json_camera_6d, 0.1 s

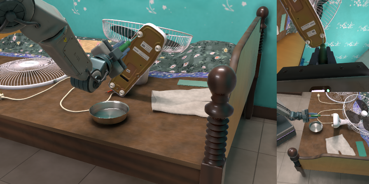R -50 -152 1001, 44 -51 74, -59 -79 -19, 20. Camera 1007, -2 -92 -39
{"arm": {"position": [-0.050, -0.152, 1.001], "rotation": [-0.680, 0.352, 0.643, -0.586, -0.788, -0.189], "gripper": 0.020}}

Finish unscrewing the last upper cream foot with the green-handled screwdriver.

{"arm": {"position": [-0.049, -0.153, 1.003], "rotation": [-0.774, 0.208, 0.598, -0.454, -0.841, -0.295], "gripper": 0.000}}
